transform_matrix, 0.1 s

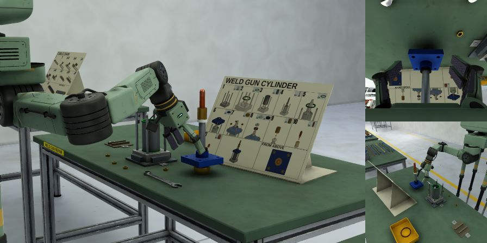R 659 -150 84, 50 0 -87, 0 100 0, 106. Base. Camera -193 -1353 408, 56 81 -17, 82 -57 0
matrix: -0.866 -0.003 0.500 0.659 -0.004 1.000 -0.001 -0.150 -0.500 -0.003 -0.866 0.084; gripper: 0.106
base: 0.000 0.000 0.000

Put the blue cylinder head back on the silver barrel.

matrix: -0.866 -0.003 0.500 0.669 -0.004 1.000 -0.001 -0.150 -0.500 -0.003 -0.866 0.067
